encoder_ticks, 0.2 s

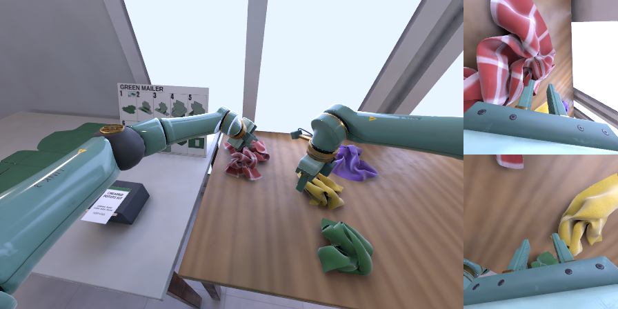R joints 113 36 -109 99 -110 91 -17, 527 -174 101, 0 0 -100, 77 -64 0, 46. L joints 95 11 -95 56 -107 45 -98, 728 -3 88, 49 -45 -74, 54 -51 67, 26. Torso joints 236. Base. Head 8 42. Camera 194 11 496, 73 10 -67, 14 -99 0
3334,2460,810,3172,792,3085,1858,46,3129,2175,969,2688,827,2563,937,26,236,0,0,2048,2138,2527

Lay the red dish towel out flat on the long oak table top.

3334,2460,810,3172,792,3085,1858,45,3128,2171,970,2680,830,2563,932,29,236,0,0,2048,2137,2528
